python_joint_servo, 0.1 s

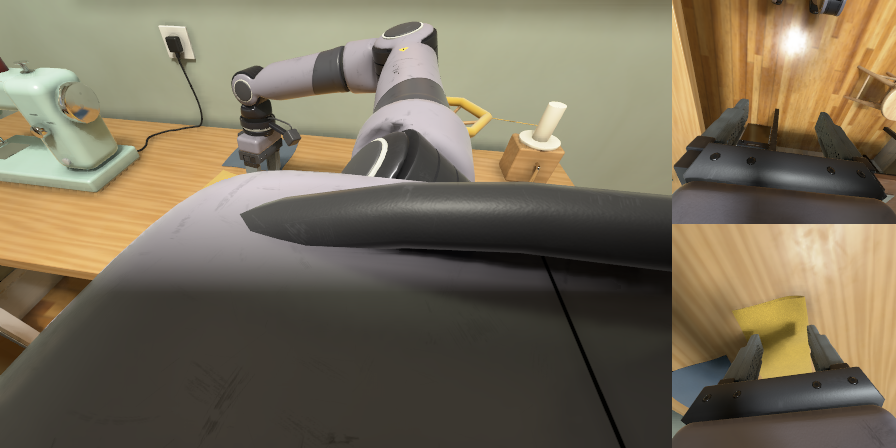R joints 38 95 -54 84 101 -74 0, 328 -603 67, 3 8 -100, 20 98 8, 63. L joints 107 0 -85 64 -77 102 -114, 465 -20 272, 0 0 -100, 0 100 0, 94. Torso joints 310. Camera 72 -80 478, 12 -70 -70, -99 -17 0
right.servo_j([0.670, 1.664, -0.942, 1.470, 1.758, -1.300, 0.001])
right.gripper.move(0.063)
left.servo_j([1.865, -0.007, -1.485, 1.112, -1.339, 1.772, -1.985])
left.gripper.move(0.094)
torso.move(0.310)

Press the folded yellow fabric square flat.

right.servo_j([0.623, 1.710, -0.998, 1.630, 1.695, -1.181, 0.133])
right.gripper.move(0.056)
left.servo_j([1.865, -0.007, -1.485, 1.114, -1.339, 1.772, -1.985])
